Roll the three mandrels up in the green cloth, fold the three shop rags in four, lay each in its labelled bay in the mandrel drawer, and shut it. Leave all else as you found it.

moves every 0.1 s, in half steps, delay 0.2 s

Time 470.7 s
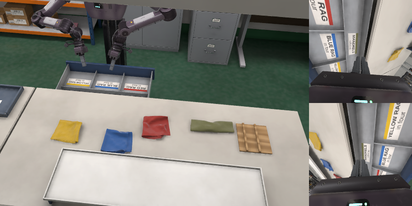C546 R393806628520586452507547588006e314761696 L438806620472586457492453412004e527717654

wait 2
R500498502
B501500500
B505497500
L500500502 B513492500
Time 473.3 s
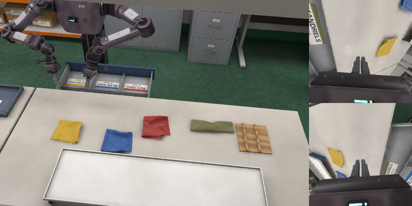C546 R359806582520586453507547588006e280761650 L404806574472586457492453412004e494717608

hold
L500498502
R503500494 L499500494
R508502479 L496504478500502500500
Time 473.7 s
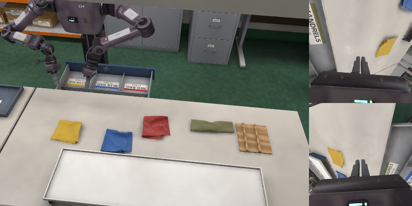C546 R359806582520586452507547588006e280761650 L404806574472586457492453412004e494717608

R516506460500502500500 L492506461500504502500
R524510437500504498500 L488508439500504502500
R528512425500504498500 L486512425500506502500
R530512421500504498500 L486514421500506502500e470502479
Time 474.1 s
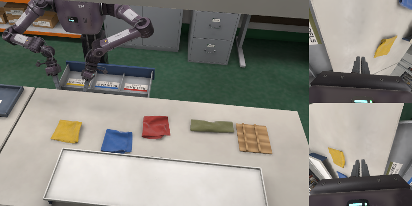C546 R362807573520586452509547588006e285763644 L402807565471586457491453412004e492718607

R530510421498504498500 L488512421500506502500
R530512421498504498500 L488510421498506502500
R530512419500504498500 L490512423498506502500
R532510416500504498500 L490514425
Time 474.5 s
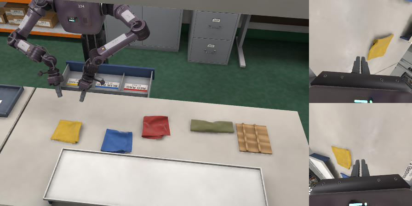C546 R369811555520585452512547588006e296764635 L399811547467585459487453413004e485719602

R532512418498504500500 L488514427500504502500e453508477
R528512421498504500500 L491516429500506502500
R523512427498506498500 L493516434498506500500
R518516436 L496518446498504500500
